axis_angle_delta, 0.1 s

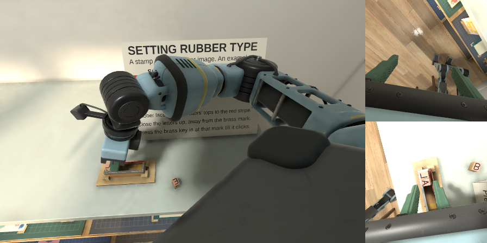R 463 -48 873, 15 31 -94, 81 -58 -6, 29. L 385 352 973, 0 0 -100, 0 -100 0, 110. Base. Head -39 48. Camera 193 -50 1255, 52 -42 -74, -63 -78 0

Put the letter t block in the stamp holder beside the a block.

right position: -0.2 -0.3 2.4; rotation: -0.91 0.42 0.00 6.2; gripper: 2.9
left position: 0.0 0.0 0.0
base: 0.0 0.0 0.0
